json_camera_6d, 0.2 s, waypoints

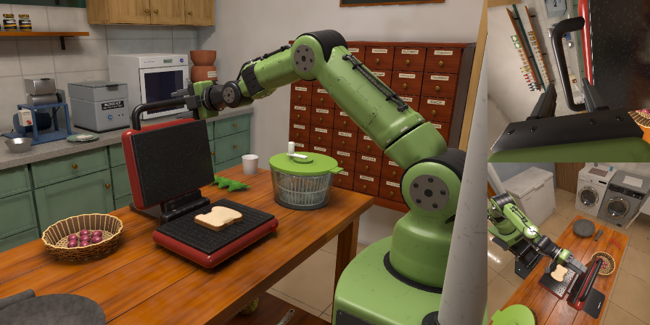R -180 -161 1126, -75 3 66, 18 97 16, 50. Camera 559, 0 -95 -30
{"arm": {"position": [-0.180, -0.161, 1.126], "rotation": [0.637, -0.236, 0.734, 0.178, 0.971, 0.158], "gripper": 0.050}}

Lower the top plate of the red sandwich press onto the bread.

{"arm": {"position": [-0.191, -0.169, 1.134], "rotation": [0.637, -0.236, 0.734, 0.136, 0.972, 0.193], "gripper": 0.050}}
